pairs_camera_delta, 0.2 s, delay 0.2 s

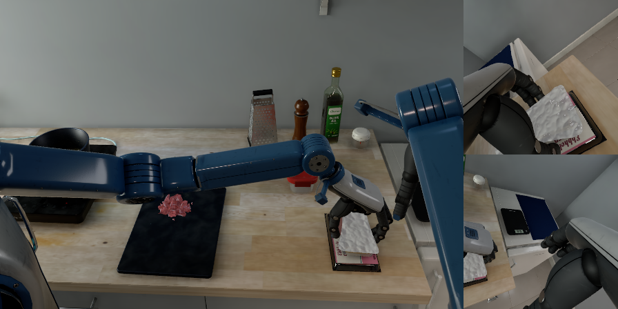R 380 73 836, 4 81 59, 76 -41 51, 136, tips 21 -15 175, 30 148 177, 6 149 178, -18 150 173, -40 147 146. L 335 212 1134, 4 81 59, -100 -1 8, 80, tips 21 -14 177, 34 -117 178, 9 -114 178, -14 -59 84, -31 -58 76. Camera 916, -4 -81 -59

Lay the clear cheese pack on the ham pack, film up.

R: position x=-1 y=+0 z=+0 rotation rx=+0.0 ry=+0.0 rz=-0.1 thumb thumb_x=+0 thumb_y=+0 thumb_z=+0 | L: position x=-1 y=+10 z=+6 rotation rx=+0.0 ry=+0.0 rz=-0.1 grip=-2 middle middle_x=+0 middle_y=+1 middle_z=+0 ring ring_x=+0 ring_y=+0 ring_z=+0 little little_x=+1 little_y=+0 little_z=+1
